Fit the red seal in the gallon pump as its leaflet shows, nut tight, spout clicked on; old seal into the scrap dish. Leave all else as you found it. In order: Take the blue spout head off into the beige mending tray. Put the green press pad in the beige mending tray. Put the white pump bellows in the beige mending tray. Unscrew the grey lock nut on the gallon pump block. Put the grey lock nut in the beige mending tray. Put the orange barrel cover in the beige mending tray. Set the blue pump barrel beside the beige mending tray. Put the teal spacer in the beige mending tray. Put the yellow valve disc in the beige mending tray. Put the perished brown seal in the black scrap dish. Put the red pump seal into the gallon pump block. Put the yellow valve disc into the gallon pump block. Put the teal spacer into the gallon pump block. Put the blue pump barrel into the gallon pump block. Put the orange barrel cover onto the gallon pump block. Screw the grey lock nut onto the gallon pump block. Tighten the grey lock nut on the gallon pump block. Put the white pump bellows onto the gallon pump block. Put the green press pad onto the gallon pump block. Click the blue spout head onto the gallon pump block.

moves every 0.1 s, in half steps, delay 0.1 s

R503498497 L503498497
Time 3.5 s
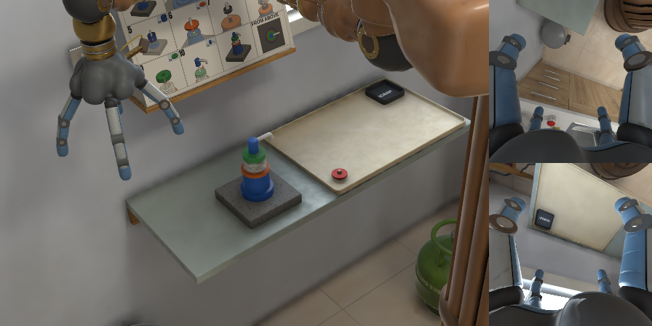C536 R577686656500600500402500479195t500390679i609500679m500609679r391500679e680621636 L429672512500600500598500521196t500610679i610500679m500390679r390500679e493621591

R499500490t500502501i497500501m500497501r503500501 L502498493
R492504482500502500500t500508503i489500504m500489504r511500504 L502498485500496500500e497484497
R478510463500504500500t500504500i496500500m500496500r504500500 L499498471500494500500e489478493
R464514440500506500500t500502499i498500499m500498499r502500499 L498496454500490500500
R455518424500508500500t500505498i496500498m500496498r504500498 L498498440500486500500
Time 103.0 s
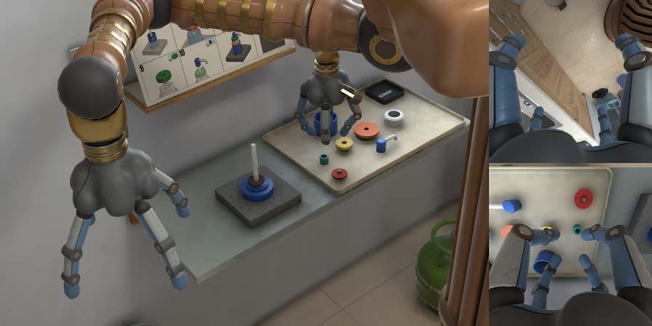C536 R534743612500600500402500517058t500461678i539500678m500538678r461500678e636678613 L444672437500600500568500573196t500610679i610500679m500390679r390500679e452615539

R438436450m500501500e427464489
R436438449t500501500i500500501e426462485
R435442447e423462480
R432448444i499500500e423462474
R430458444t500501500i498500500r501500501
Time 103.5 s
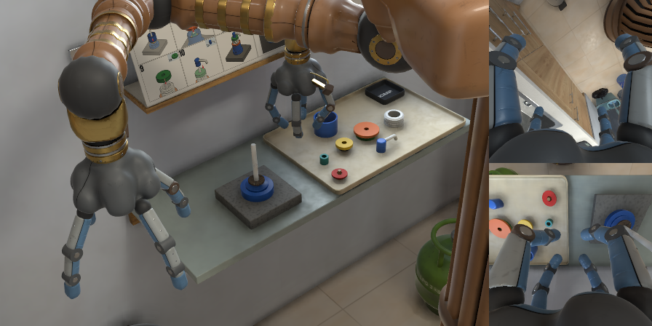C536 R516727598501600500402501517059t500461679i540500679m500539678r461500678e616668608 L444672437500600500568500573196t500610679i610500679m500390679r390500679e452615539

R427468441t500503499i495500498m500496499r504500499
R427478439t500501500i499500500m500499500r501500500
R429490440
R437496444
R456502459t500499500e452480460
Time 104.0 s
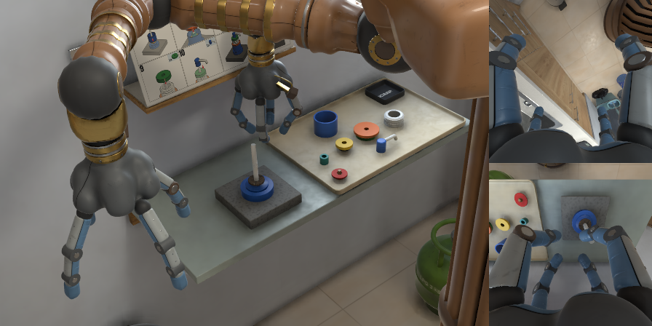C536 R495721582501600500402502517056t500462679i538500679m500538678r462500678e596660594 L444672437500600500568500573196t500610679i610500679m500390679r390500679e452614540

R476504478
R494502494
hold
hold
R501500497
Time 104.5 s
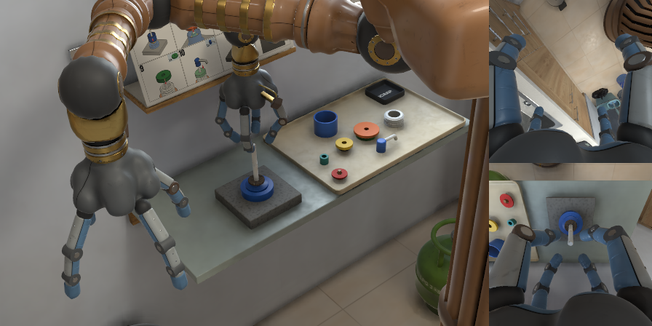C536 R490722578501600500402501517057t500462679i538500679m500538678r462500679e593659592 L444672438500600500568500573196t500610679i610500679m500390679r390500679e452614540

hold
R501500497
R504512499
R504528499
R502552499
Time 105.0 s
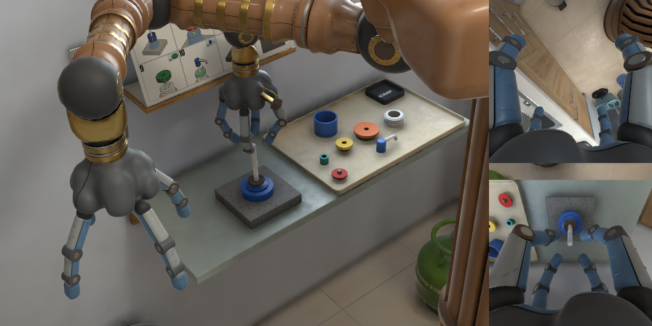C536 R489724578500600500401500517057t500462679i538500679m500538678r462500679e593661591 L444672437500600500568500573196t500610679i610500679m500390679r390500679e452614540

R502572499
R504586499
R504586499e497526478
R504572499
R502552499
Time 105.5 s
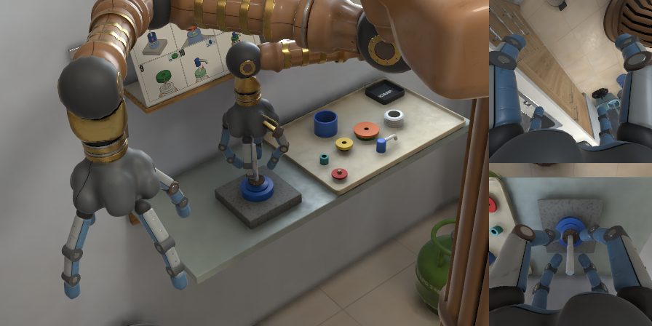C536 R489743578501600500402501517057t500462679i538500679m500538678r462500679e593667587 L444672437500600500568500573196t500610679i610500679m500390679r390500679e452614540

R503534497
R504518499
R504506499
hold
R502498499
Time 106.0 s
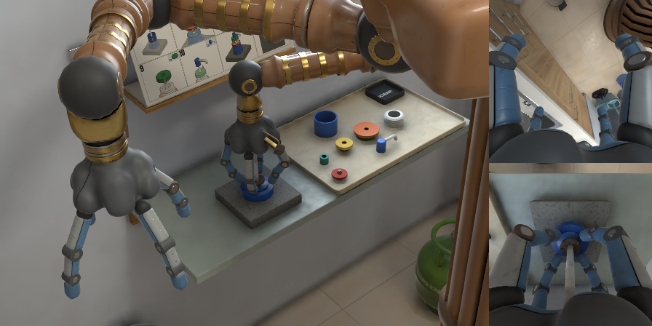C536 R489753578501600500401501517057t500462679i538500679m500538678r462500679e593670584 L444672437500600500568500573196t500610679i610500679m500390679r390500679e452614540

hold
hold
R504500499
R504502499t500503500i497500500m500498500r502500500
Rt500508500i492500500m500493500r508500500
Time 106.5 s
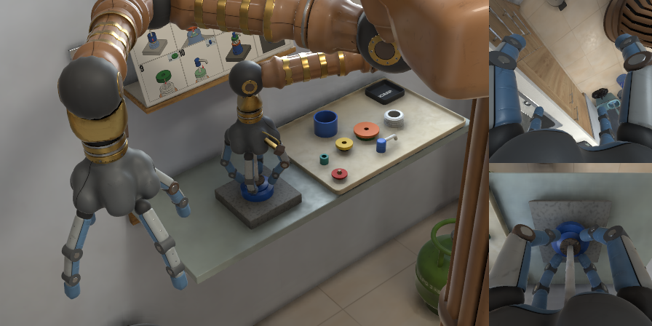C536 R489753578500600500401500517056t500462679i537500679m500537678r462500679e593671584 L444672437500600500568500573196t500610679i610500679m500390679r390500679e452614540

Rt500512500i488500500m500489500r511500500
Rt500501500i498500499m500499500r502500500
Rt500504498i493500497m500494498r507500498
Rt500505497i490500495m500492496r509500496
Ri491500497m500492497
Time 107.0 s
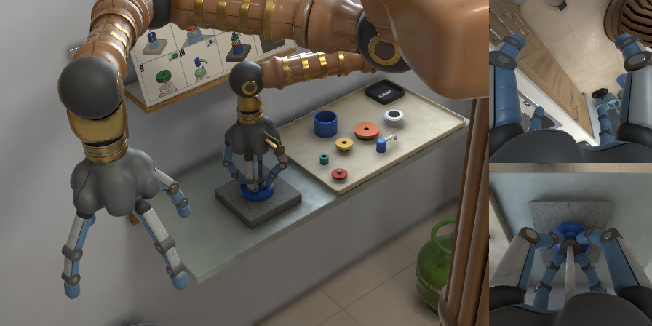C536 R489753578500600500402500517038t500472678i528500678m500529677r471500678e593671584 L444672437500600500568500573196t500610679i610500679m500390679r390500679e452614540

hold
Rt500505498i492500497m500493498r508500497
Rt500506498i491500496m500492497r509500496
hold
hold
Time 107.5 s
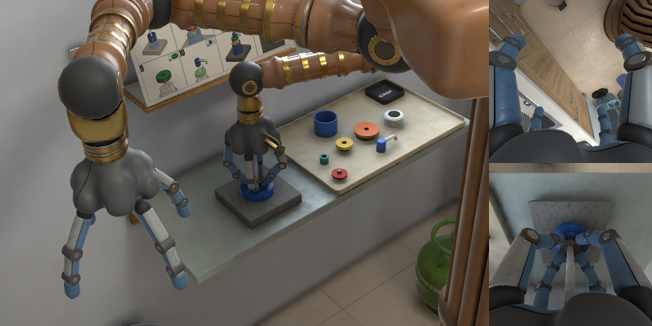C536 R489753578500600500401500517036t500472678i527500678m500528678r472500678e593671584 L444672437500600500568500573196t500610679i610500679m500390679r390500679e452614540

hold
R502484499
R502468499
R504454499
R504446499
